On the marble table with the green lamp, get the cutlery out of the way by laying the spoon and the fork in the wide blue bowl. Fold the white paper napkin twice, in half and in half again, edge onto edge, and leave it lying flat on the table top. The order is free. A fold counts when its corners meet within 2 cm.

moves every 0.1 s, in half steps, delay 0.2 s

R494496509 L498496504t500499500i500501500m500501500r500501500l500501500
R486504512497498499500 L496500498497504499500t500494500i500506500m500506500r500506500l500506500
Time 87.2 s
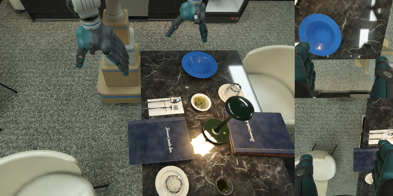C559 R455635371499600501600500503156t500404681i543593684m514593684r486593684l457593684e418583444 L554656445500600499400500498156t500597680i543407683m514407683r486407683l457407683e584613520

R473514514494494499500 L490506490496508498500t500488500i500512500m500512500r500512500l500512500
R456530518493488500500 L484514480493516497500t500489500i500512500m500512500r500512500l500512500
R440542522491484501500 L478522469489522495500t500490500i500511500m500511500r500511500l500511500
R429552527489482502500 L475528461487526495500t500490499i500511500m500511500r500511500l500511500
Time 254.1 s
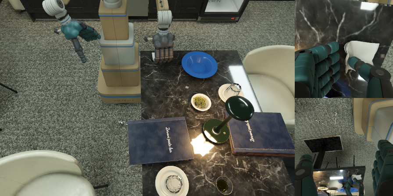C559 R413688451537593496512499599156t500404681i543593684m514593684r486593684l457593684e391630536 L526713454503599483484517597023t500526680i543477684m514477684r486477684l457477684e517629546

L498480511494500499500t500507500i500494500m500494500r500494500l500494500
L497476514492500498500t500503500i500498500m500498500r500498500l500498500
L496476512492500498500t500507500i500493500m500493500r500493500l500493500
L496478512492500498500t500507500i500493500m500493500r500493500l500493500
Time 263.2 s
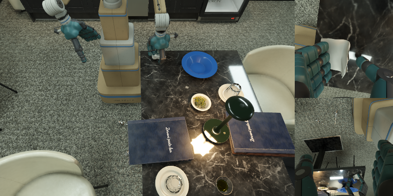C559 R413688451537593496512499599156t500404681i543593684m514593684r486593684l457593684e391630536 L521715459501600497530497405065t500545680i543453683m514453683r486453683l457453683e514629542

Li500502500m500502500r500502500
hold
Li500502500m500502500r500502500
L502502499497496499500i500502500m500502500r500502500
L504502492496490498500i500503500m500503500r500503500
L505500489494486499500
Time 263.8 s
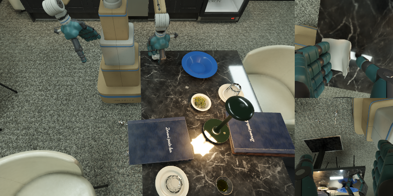C559 R413688451537593496512499599156t500404681i543593684m514593684r486593684l457593684e391630535 L521715459501600497530497405063t500545680i543456684m514456684r486456684l457456684e514629541

L505500487494484499500
L506502488495484496500i500502500m500502500r500502500
L505502487495484496500
L505496489500490500500
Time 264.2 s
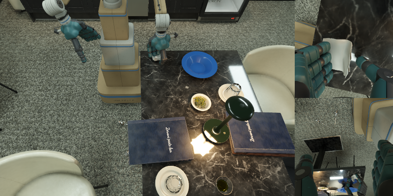C559 R413689451537593496512499599156t500404681i543593684m514593684r486593684l457593684e391630535 L522715457501600496539496408061t500545680i543457683m514457683r486457683l457457683e515629540

L506486491509498506500
L507480493516506509500t500499500l500501500
L508480494513514508500
L509486496508518504500
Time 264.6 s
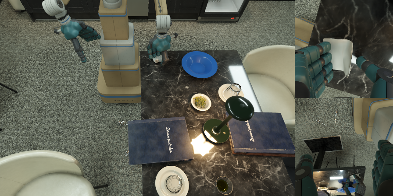C559 R413689451537593496512499599156t500404681i543593684m514593684r486593684l457593684e391630535 L523714455501600499545499411060t500545680i543458683m514458683r486458683l457458683e517629536

L510492498504522502500t500495499i500502500m500502500r500502500l500502500
L508498497500520500500t500496500i500504500m500504500r500504500l500504500
L503504501493510497500t500494499i500503500m500503500r500503500l500503500
L498510504489502495500t500498500
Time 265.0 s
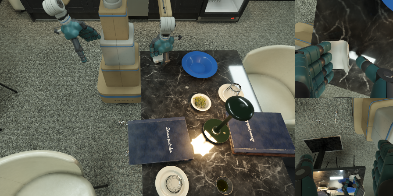C559 R413688451537593496512499599156t500404681i543593684m514593684r486593684l457593684e391630536 L525712453497600506533507406059t500544680i543459683m514459683r486459683l457459683e521628530

L497510507489500495500t500497500i500502500m500502500r500502500l500502500
L497508507488500496500t500492498i500504499m500504499r500504499l500504499
L497508507488500496500t500497500i500504500m500504500r500504500l500504500
L496506505491500497500t500494500i500503500m500503500r500503500l500503500
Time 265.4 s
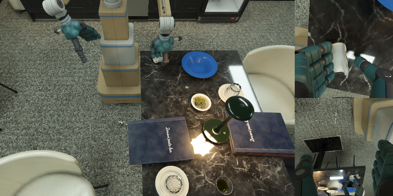C559 R413688451537593496512499599156t500404681i543593684m514593684r486593684l457593684e391630536 L526714453500600501529501404052t500540680i543462684m514462684r486462684l457462684e520629534

L497502502t500501501i500501500m500501500r500501500l500501500
Lt500497500i500501500m500501500r500501500l500501500
Lt500502500
Lt500502501
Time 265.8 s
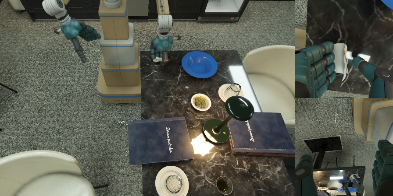C559 R413688451537593496512499599156t500404681i543593684m514593684r486593684l457593684e391630536 L526715454501600495528495404043t500535680i543466683m514466683r486466683l457466683e518629538

L501502502500500500500m500500501r500500501l500500501
L500494500504500502500
L500486500508498502500
L501486497508498502500
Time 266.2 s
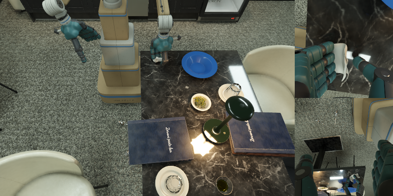C559 R413689451537593496512499599156t500404681i543593684m514593684r486593684l457593684e391630535 L526715454501600496528496404044t500537680i543466683m514466683r486466683l457466683e519629537

L501490494507500503500t500499500
L501498497500500500500t500496499i500502499m500502499r500502499l500502499
L500504500496500498500t500497500i500503500m500503500r500503500l500503500
L497510507491500497500t500497499i500502500m500502500r500502500l500502500
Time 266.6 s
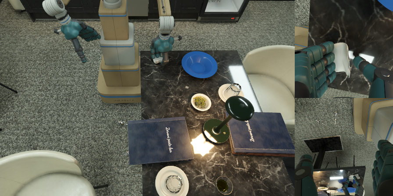C559 R413688451537593496512499599156t500404681i543593684m514593684r486593684l457593684e391630536 L526713453499600501529502404045t500537681i543466684m514466684r486466684l457466684e520629533

L496510508488500496500t500492498i500503499m500503499r500503499l500503499
L496504508t500496500i500504500m500504500r500504500l500504500
L496504508496500498500t500497500i500501500m500501500r500501500l500501500
L497502507t500492498i500503500m500503500r500503500l500503500
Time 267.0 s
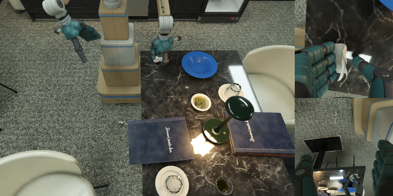C559 R413688451537593496512499599156t500404681i543593684m514593684r486593684l457593684e391630536 L526715453501600496529496404038t500534680i543469683m514469683r486469683l457469683e519629537

L497504507497500499500t500497501i500503501m500503501r500503501l500503501
L497502509491500497500t500497501i500503501m500503501r500503501l500503501
L495500511484500494500t500498502i500503501m500503501r500503501l500503501
L495502513475500493500t500500501i500500501m500500501r500500501l500500501
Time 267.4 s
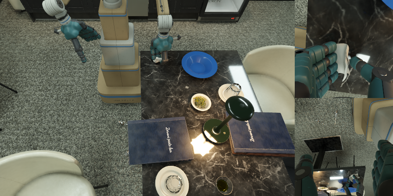C559 R413689451537593496512499599156t500404681i543593684m514593684r486593684l457593684e391630535 L525715454501600494529494404029t500528679i543473683m514473683r486473683l457473683e518629539

L495502513470500492500t500492497i500503499m500503499r500503499l500503499
L496504515469500490500t500484494i500506498m500506498r500506498l500506498
L495504513469500490500t500480492i500508498m500508498r500508498l500508498
L496502512472500490500
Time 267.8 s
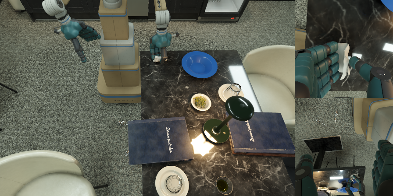C559 R413688451537593496512499599156t500404681i543593684m514593684r486593684l457593684e391630536 L525714456506598479528478406024t500526680i543477683m514477683r486477683l457477683e513628550

L496500512477500492500t500489496i500504499m500504499r500504499l500504499
L496500512480498492500i500504500m500504500r500504500l500504500
L495500511482498495500t500496500
L498500508489500498500t500498500
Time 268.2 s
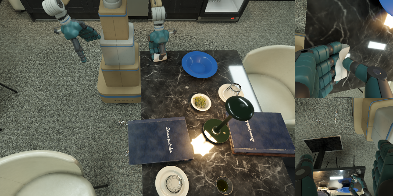C559 R413689451537593496512499599156t500404681i543593684m514593684r486593684l457593684e391630535 L524715458512591461526459412000t500509674i543485681m514485681r486485681l457485681e506626562

Lt500498501
L499500503t500500501i500501500m500501500r500501500l500501500
Lt500500501
hold
